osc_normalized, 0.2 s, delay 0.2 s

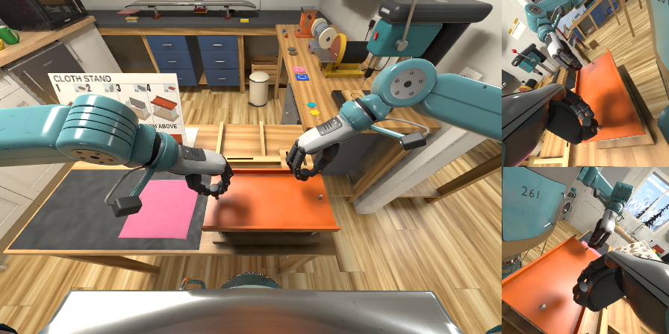R 368 -128 195, -13 4 -99, -3 100 5, 15, tips 15 31 124, 24 62 125, 6 61 125. L 331 84 181, 0 -1 -100, -42 91 0, 15, tips 15 -31 124, 24 -59 126, 6 -62 125. Base. Head 0 53. Camera 141 0 518, 60 0 -80, 0 -100 0

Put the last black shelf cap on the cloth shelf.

[-0.044, -0.057, -0.057, 0.005, -0.016, -0.040, 0.99, -0.010, 0.003, 0.005, 0.000, 0.000, 0.000, 0.000, 0.000, 0.000, 0.000, 0.000, 0.000, 0.000, 0.000, 0.000, 1.00, 0.000, 0.000, 0.000, 0.000, 0.000, 0.000, 0.000, 0.000, 0.000, 0.000, 0.000, 0.000, 0.000, 0.000]
